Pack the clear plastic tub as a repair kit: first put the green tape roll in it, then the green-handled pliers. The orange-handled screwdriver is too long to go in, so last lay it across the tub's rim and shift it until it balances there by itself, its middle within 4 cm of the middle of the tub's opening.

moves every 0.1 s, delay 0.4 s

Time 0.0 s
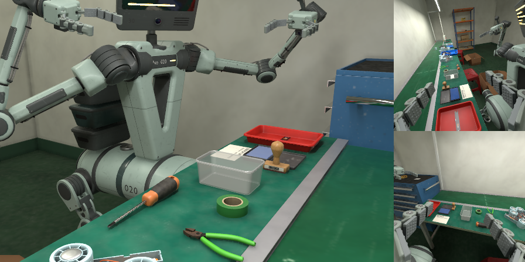C515 R448499481592526470464522409116e367564486 L570502539438527426422490562116e577543638

hold
R506502492
R515506481
R524509471500501501500
R529510464500502501500
R532512461500502500500e500496498
R532514461500503501500e499493495
R532514461500504501500e498488493
R532514461501504501500e499483490
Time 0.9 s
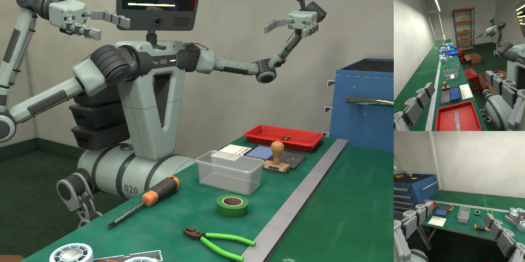C515 R456502471591527470463521409116e367564486 L570502539438527426422490562116e577543638

R532515461501505501500e500481487
R532516462500506502500e501478484
R533518463500506503500e504476480
R533519463501506503500e508475477
R533521464502508503500e511475475
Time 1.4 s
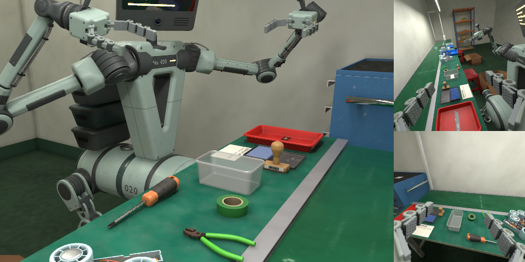C515 R474510449589530466459522412116e367558482 L570502539438527426422490562116e577543638

R533523465502509504500e516475472
R533525467502510505500
R532527468502512506500
R531529472502514506500
R530531476503515507500
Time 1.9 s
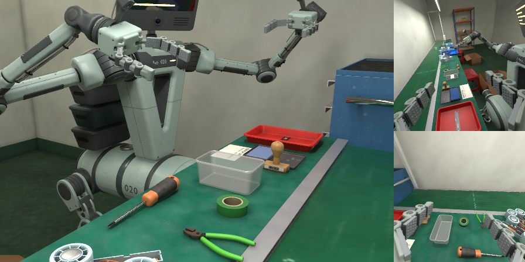C515 R492520429582537457447521418116e370545470 L570502539438527426422491562116e577543638

R526532482503516508500
R521531488503517508500
R517530493504517508500
R514529497504516509500
R511528501504516509500
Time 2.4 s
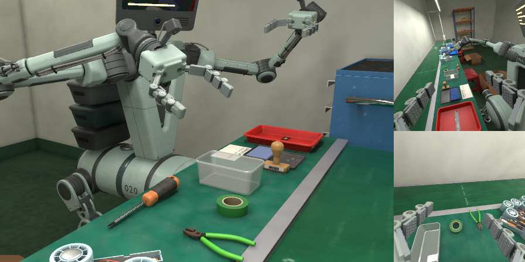C515 R510536414564549441427517434116e386530453 L570502539438527426422490562116e577543638

R508526504504515508500e543488487
R506523506503513507500e538488491
R504517506502511506500
R502513505502508505500
R501509504501505503500
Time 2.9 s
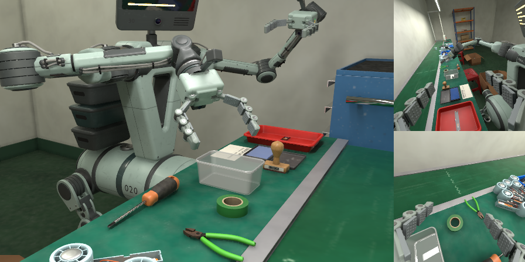C515 R518553411535562430408508461116e410522440 L570502539438527426422490562116e577543638

R501505502501503502500
hold
hold
R500501500501500500470
R500507499505500501500
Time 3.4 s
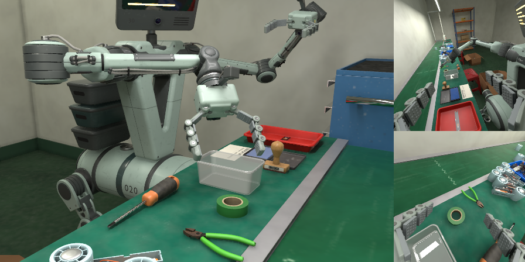C515 R519561414517567427403500477116e426518437 L570502539438527426422490562116e577543638

R500514497510499502500
R500518496513500503500
R501519496514500503500
R501519497514500503500
R500520497514500503500
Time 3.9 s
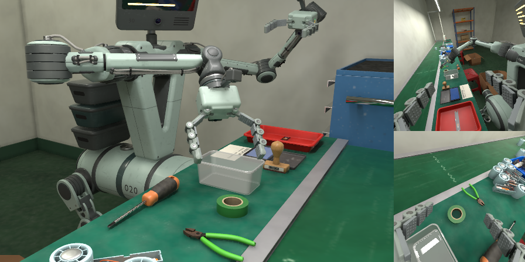C515 R519563414516571431403500477116e427518437 L570502539438527426422490562116e577543638

R500521496512500503500
R501521495509500502500
R501518496505500501500
R501514497
R500507499
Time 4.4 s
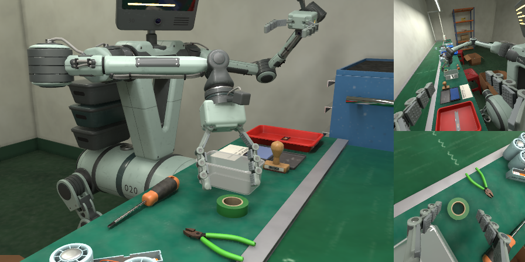C515 R520574412510588453403499477086e428520437 L570502539438527426422490562116e577543638

R500502500
hold
hold
R500500500501500500463
hold
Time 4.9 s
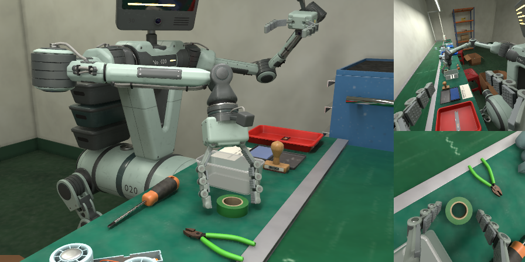C515 R520581410509591459403499477086e429522436 L570502539438527426422490562116e577543638

hold
hold
hold
hold
hold
hold
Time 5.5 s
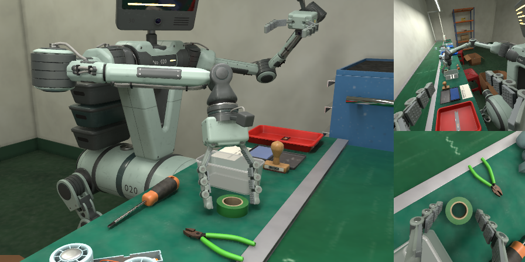C515 R520581410509591459403500477077e429522436 L570502539438527426422490562116e577543638

hold
hold
R500484500
R500467501500502500500e500487501
R501458506500506500500
R501459512500510500500
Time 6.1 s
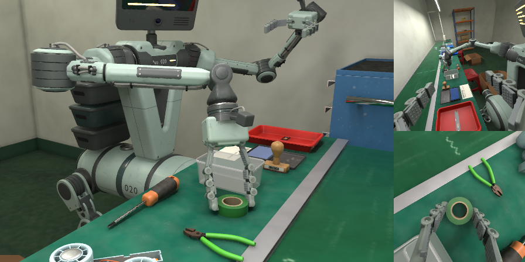C515 R520581410509591459403500477061e429522436 L570502539438527426422490562116e577543638

R501470518500514501500
R502483523500517501500
R503492526500519500500
R503497527500519500500
R502500527500519501500
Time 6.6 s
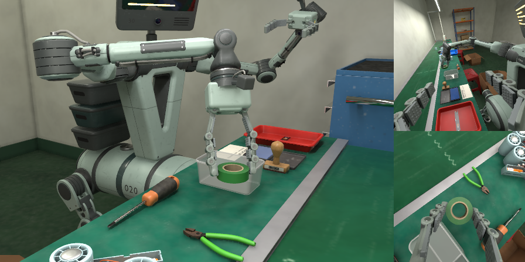C515 R520563414505591459401500488061e431516437 L570502539438527426422490562116e577543638

R502500527500518501500e522492503
R503500527500518500500e521489504
R502500526500518500500e520487505
R502502522501515500500e517485506
R502503517501512500500e511487505
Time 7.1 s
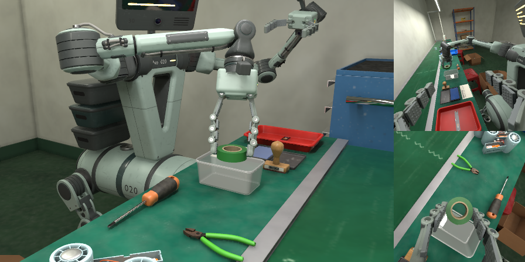C515 R521560428490591459403500524061e443513437 L570502539438527426422490562116e577543638

R501504512501508500500e508491504
R500504507500505500500e504495502
R500503503e502497501
hold
hold
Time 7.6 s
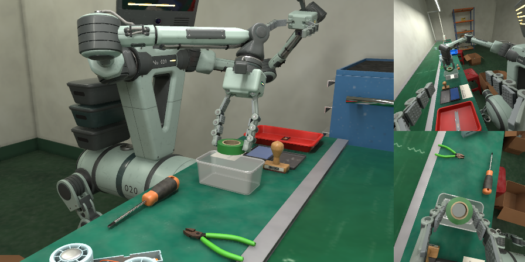C515 R522561440479591464414500550061e453506440 L570502539438527426422490562116e577543638

hold
R500511499e500498501
R499523499e500497501
R499528499e501503499
R499527500
R499525500
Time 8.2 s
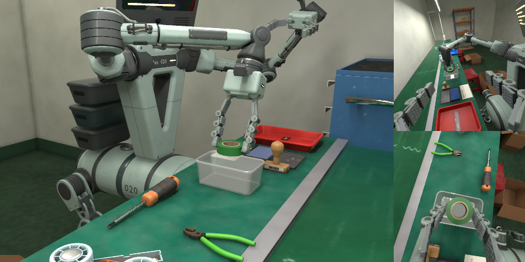C515 R522562442477591464415500553061e454504441 L570502539438527426422490562116e577543638

R499521499
R500515500
R500510500
R500505500
hold
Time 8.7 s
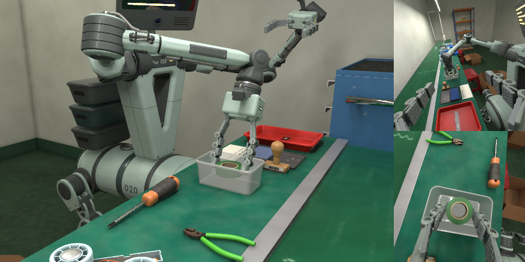C515 R522576441477591464415500553061e455506440 L570502539438527426422490562116e577543638

hold
R500500500500500500514
hold
hold
hold
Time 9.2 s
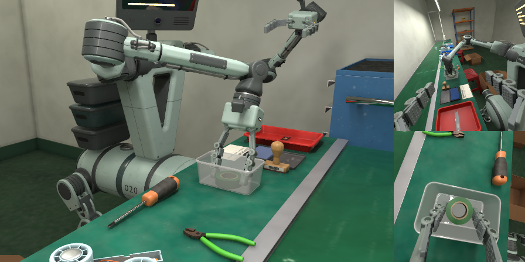C515 R522581441477591464415500553061e456509440 L570502539438527426422490562116e577543638

hold
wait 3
R500485500
R500469500
R500460500
R499460498500498500500e494483504
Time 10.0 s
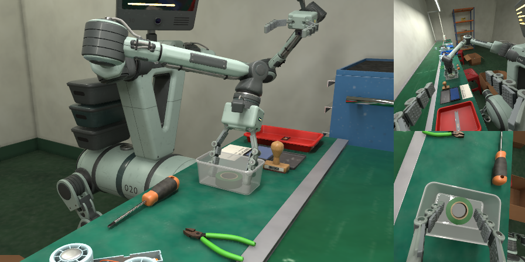C515 R522581441477591464415500553075e456509440 L570502539438527426422490562116e577543638

R496466491498493500500
R493473484497488499500
R491484480496485499500
R490493479495484500500
R491498478495483499500
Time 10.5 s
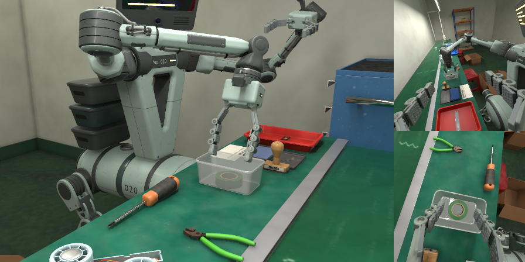C515 R522565441478591464414500552075e453503441 L570502539438527426422490562116e577543638

R490499477495483499500
R490500478495483499500
R490500479495483499500
R490500478495483499500
R490500478495483499500
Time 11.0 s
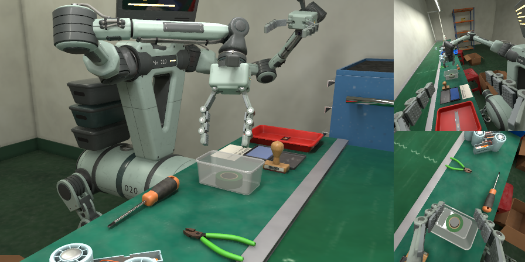C515 R517557430492588453403505525075e439503439 L570502539438527426422490562116e577543638

R491500479495483498500
R491500478495483498500
R490500478495483499500
R490500479495483499500
R490500479495483499500
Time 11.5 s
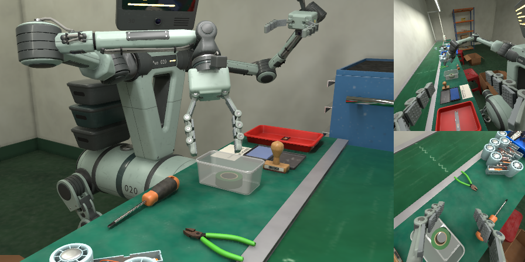C515 R511557418511583445401507491075e421511439 L570502539438527426422490562116e577543638

R490500479495483499500
R490501479495483499500
R490500479495482498500
R491500479495482498500
R491501479495483499500
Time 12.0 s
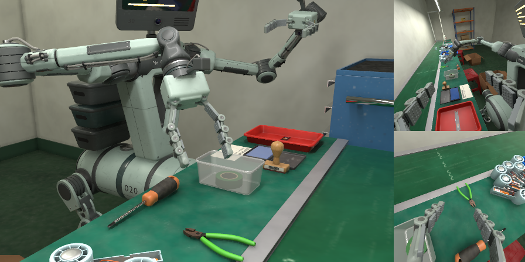C515 R506557406532577445409508458075e403521443 L570502539438527426422490562116e577543638

R492503481495484499500
R493504483495484499500
R495504486496486499500e495509505
R497505490497490499500
R500504494497493499500
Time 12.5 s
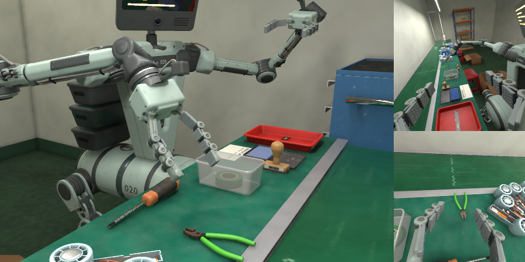C515 R501557394551571452429504430075e390530450 L570502539438527426422490562116e577543638

R501505497498495500500
hold
R500501500
hold
hold
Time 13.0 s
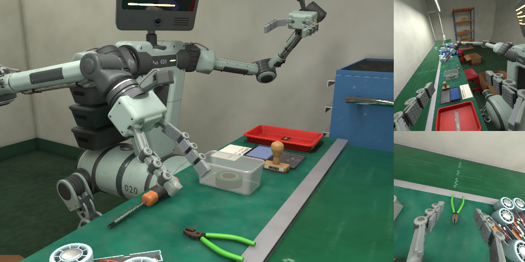C515 R499560387563567461447500415075e387534452 L570502539438527426422490562116e577543638

R501507500503500504475
R503515499506500509500
R504519498507500512500
R503520499508501513500
R503520499508501513500
